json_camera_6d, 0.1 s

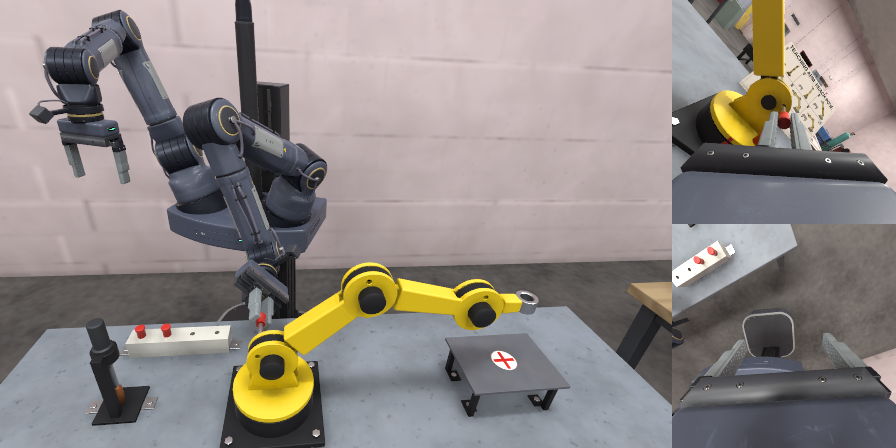R -530 -112 794, -5 89 45, -97 -15 18, 110. L -139 173 646, 15 45 -88, -64 -64 -43, 17. Base. Camera 593, 5 -89 -45
{"right": {"position": [-0.530, -0.112, 0.794], "rotation": [-0.228, 0.431, -0.873, -0.972, -0.146, 0.182], "gripper": 0.110}, "left": {"position": [-0.139, 0.173, 0.646], "rotation": [0.754, -0.629, -0.189, -0.639, -0.636, -0.433], "gripper": 0.017}, "base": [0.000, 0.000, 0.000]}

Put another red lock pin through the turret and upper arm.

{"right": {"position": [-0.530, -0.112, 0.794], "rotation": [-0.228, 0.432, -0.873, -0.972, -0.147, 0.181], "gripper": 0.110}, "left": {"position": [-0.137, 0.179, 0.632], "rotation": [0.754, -0.629, -0.190, -0.639, -0.635, -0.433], "gripper": 0.000}, "base": [0.000, 0.000, 0.000]}
